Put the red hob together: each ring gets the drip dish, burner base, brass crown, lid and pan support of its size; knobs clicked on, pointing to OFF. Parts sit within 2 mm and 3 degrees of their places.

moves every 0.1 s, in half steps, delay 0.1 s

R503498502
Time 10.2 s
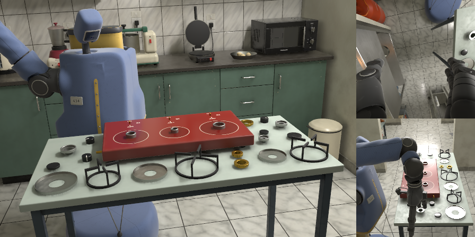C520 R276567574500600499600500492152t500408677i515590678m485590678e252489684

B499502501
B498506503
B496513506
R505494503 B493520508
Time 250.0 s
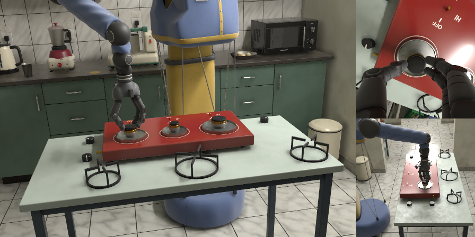C520 R446627593500600500582500558041t500468676i515532678m485532678e377495663

R501500503
R501500503
R501502503
hold
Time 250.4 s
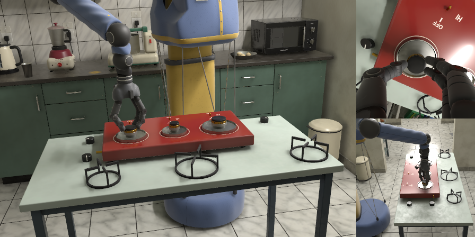C520 R446628593500600500582500558041t500468676i515532678m485532678e377495663

R501496503
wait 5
Rt500507498i500495499m500493499
Rt500503499i500498499m500497499
Rt500499500i500501500m500501500
Rt500498500i500502500m500502500
Rt500497500i500503500m500503500
Rt500496500i500504500m500504500
Rt500489500i500511500m500511500
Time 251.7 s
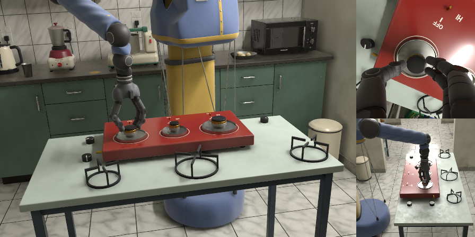C520 R446628593500600500582500558047t500465676i515534678m485535678e377495663

Rt500489500m500509500
Rt500492500
hold
hold
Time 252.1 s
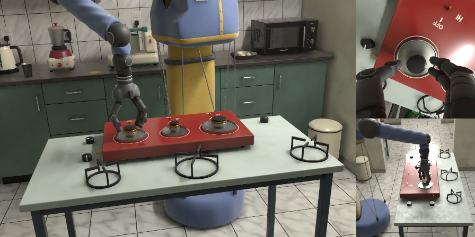C520 R446628593500600500582500558067t500454676i515544678m485544678e377495663

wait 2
R503494504
R503490504
R501482503
R502474501
R502466501
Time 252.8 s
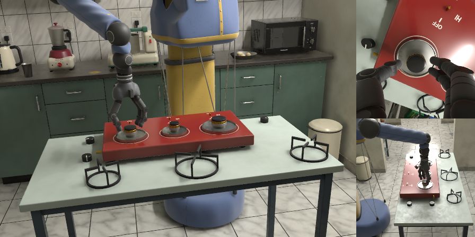C520 R446627593500600500582500558067t500454676i515544678m485544678e376495663

R503462504
R503472504
hold
hold
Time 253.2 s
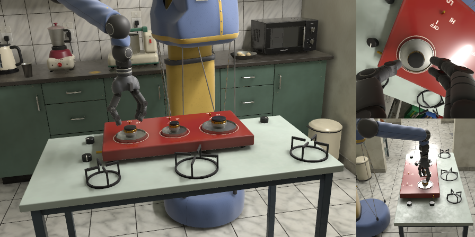C520 R446620593500600499582500558067t500454676i515544678m485544678e375494665

hold
hold
hold
R498492495t500508500i500493500m500492500
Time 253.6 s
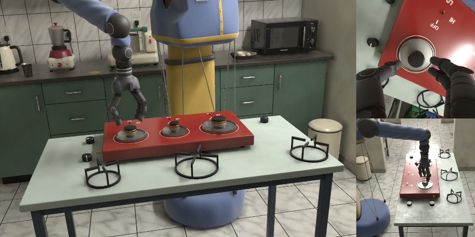C520 R446620593500600500582500558067t500454676i515544678m485544678e376494664

R496488482500502500500t500512500i500488500m500488500
R493488464500504500500t500512500i500488500m500488500
R491494447500504500500t500512500i500488500m500488500
R489498430500504500500t500502500i500499500m500498500
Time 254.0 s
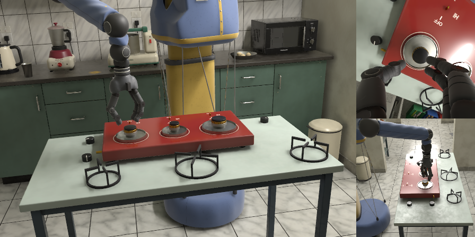C520 R445619587500600500583500556044t500466677i515533678m485533678e377494663

R489498421499506502500t500505499i500496499m500496499e542496457
R487496417499506502500t500501500i500499500m500499500e544494454
R488492415499506502500t500505499i500496499m500496499e549498454
R484492413497506501500t500502500i500498500m500498500e550502455
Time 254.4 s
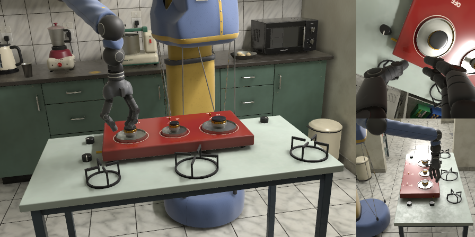C520 R441619570500600501585499553035t500471676i515529678m485529678e385493655

R482494414497504501500
R482494414497504501500t500505499i500496500m500496500
R484498418497506501500t500500501i500501500m500501500
R487494417497506501500t500503500i500498500m500498500
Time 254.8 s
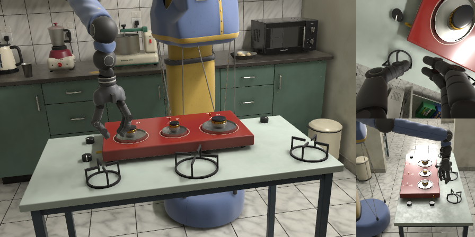C520 R437619551500600501587499550028t500475676i515526677m485526678e395493645

R489496418499506502500t500498501i500500501m500500501
R491502417
R490512423497504501500
R492530441
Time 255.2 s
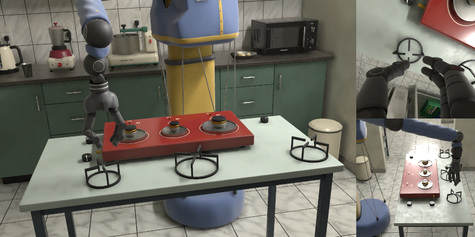C520 R434620533501600501588499547030t500474677i515526678m485526678e410495635

R492546461496502503500e578544463
R496550482e559542473
R500540496
R501526503
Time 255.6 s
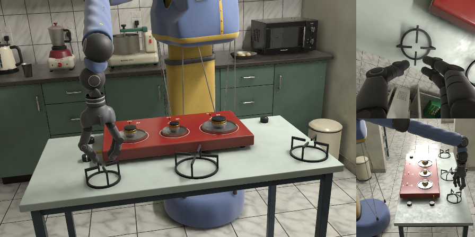C520 R433629525500600501589499545030t500473677i515526678m485526678e424502628

R500512504
R502504505
hold
hold
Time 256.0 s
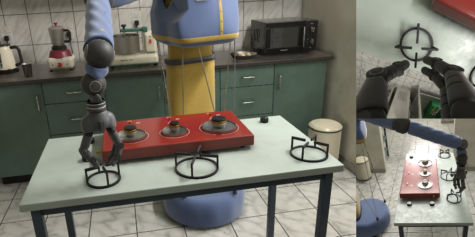C520 R433632524500600500589500546030t500473677i515526678m485526678e425504628

hold
R501500503
R502506501
R503510502
R503512504
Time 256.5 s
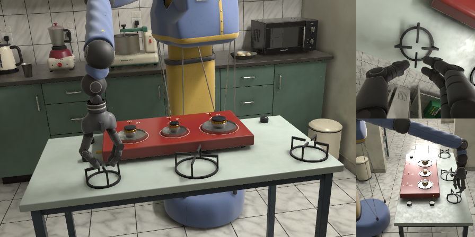C520 R433633524500600500589500545030t500473677i515526678m485526678e426505627

R502512505
R502514505
R501514503
R501512503
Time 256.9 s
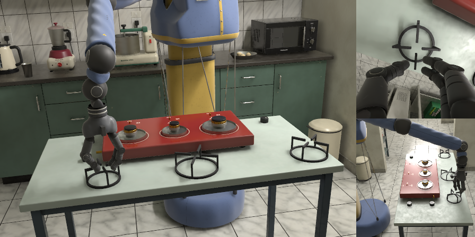C520 R433637524500600500589500545030t500473677i515526678m485526678e427507627

R501508503
R502506505
R502502505
hold
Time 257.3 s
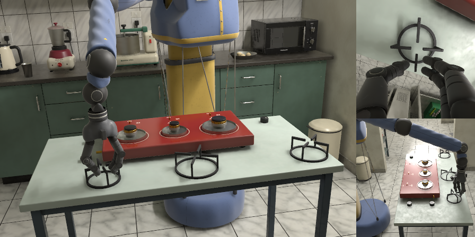C520 R433640524500600500589500545030t500473677i515526678m485526678e429509626

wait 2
Rt500505500i500494500m500494500
hold
Rt500505500i500494500m500494500
Rt500505500i500494500m500494500
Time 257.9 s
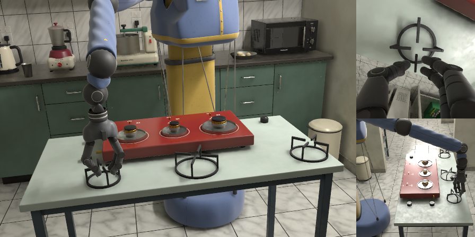C520 R433640524500600500589500546022t500477677i515522678m485522679e429510627

Rt500505500i500494500m500494500
Rt500505500i500494500m500494500
Rt500505500i500494500m500494500
Rt500505500i500494500m500494500
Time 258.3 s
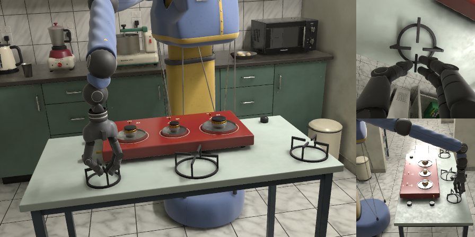C520 R433640524500600500589500546010t500483677i515515679m485515679e429510627

Rt500505500i500494499m500494499
Rt500501500i500498499m500498499
Rt500510495i500492496m500491496
Rt500520489i500484492m500484492
Rt500526486i500479490m500479490
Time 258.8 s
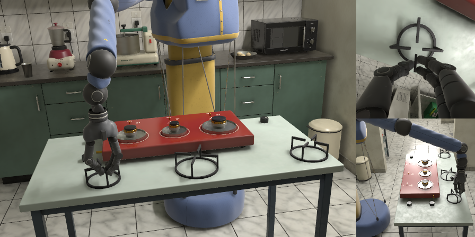C520 R433640524500600500589500546003t500486677i515512679m485511679e429510626

hold
hold
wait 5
R502490505
R502486505
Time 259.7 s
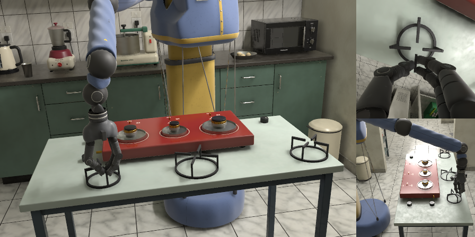C520 R433640524500600500589500545000t500488676i515510678m485510678e429510627

R502484505
R500482504
R500480504
R500478504
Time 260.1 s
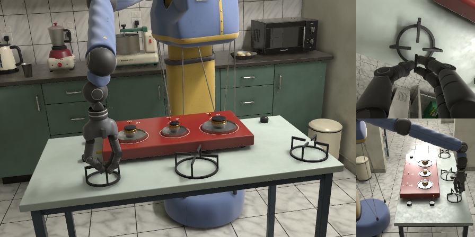C520 R433638524500600500589500545000t500488676i515511678m485510678e427508627

R500480504
R502484505
R502490505502500501500
hold
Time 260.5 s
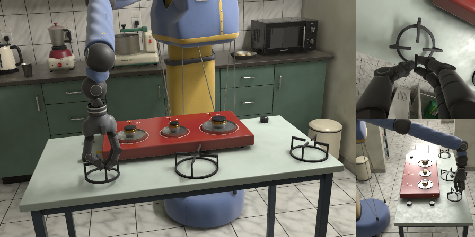C520 R433635524500600499589500545000t500488676i515511678m485510678e426506627

hold
hold
hold
hold
R501494507
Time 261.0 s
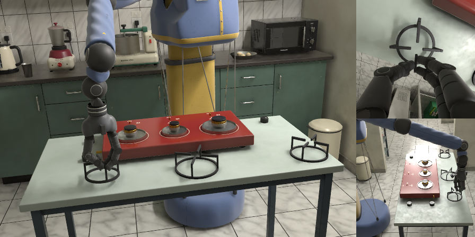C520 R433635524500600500589500546000t500488676i515511678m485510678e427507627

hold
hold
hold
R502490505
R502482505
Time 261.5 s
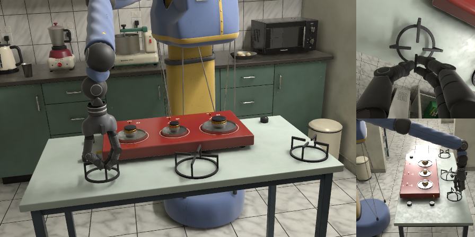C520 R433635524500600500589500545000t500488676i515511678m485510678e427506627

R500472504
R500464504
R500454504
R501446503
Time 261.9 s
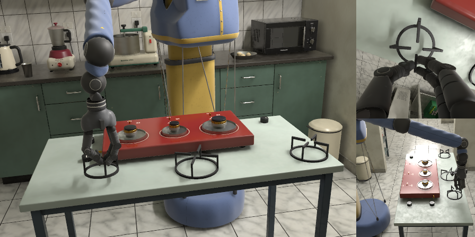C520 R433631524500600500589500545000t500488676i515511678m485510678e425504628

R502436505502502501500
R505430507503504499500
R513430519503506499500e497470501
R523436529503506499500e486470504
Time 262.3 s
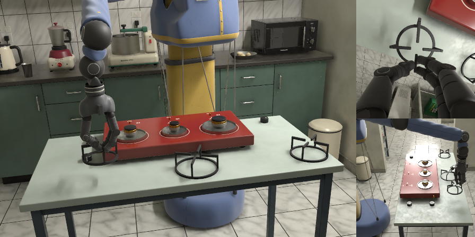C520 R433617524500600500590500544000t500488676i515511678m485510678e421497629

R533454544503508499500e478480511
R541470553503508499500
R547488559503508499500
R549498560503508499500
